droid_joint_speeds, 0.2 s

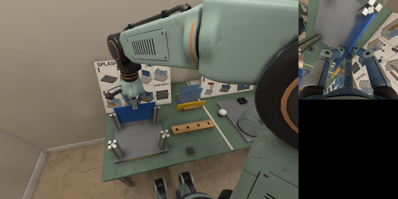R joints -28 4 96 -5 71 30, 379 192 190, -3 -1 -100, 100 -1 -3, 1, tips 0 -10 146, 6 5 145, -5 5 146. Torso joints 145. Base. Head -12 48. Camera 61 194 574, 65 -14 -74, -21 -98 0

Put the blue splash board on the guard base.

[0.01, 0.05, 0.13, 0.00, -0.18, 0.00, 0.94, 0.000, 0.000, 0.000, 0.000, 0.000, 0.000, 0.000, 0.000, 0.000, 0.000, 0.000, 0.000, 0.00, 0.00, 0.00]
